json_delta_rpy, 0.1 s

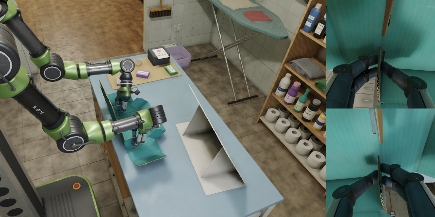R 469 -123 43, -31 0 -95, 0 -100 0, 0, tips 0 -7 144, 12 6 147, -12 6 145. L 468 109 42, -32 0 -95, 0 -100 0, 0, tips 0 5 144, 12 -9 146, -12 -7 146. Base. Camera 204 -879 1025, 34 64 -69, 91 -42 6

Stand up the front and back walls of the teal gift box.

{"right": {"position": {"x": 0.5, "y": 0.0, "z": -0.3}, "thumb": {"thumb_x": 0.0, "thumb_y": -0.7, "thumb_z": 1.0}, "middle": {"middle_x": 0.0, "middle_y": 1.0, "middle_z": 0.8}}, "left": {"position": {"x": 0.5, "y": 0.0, "z": -0.3}}}
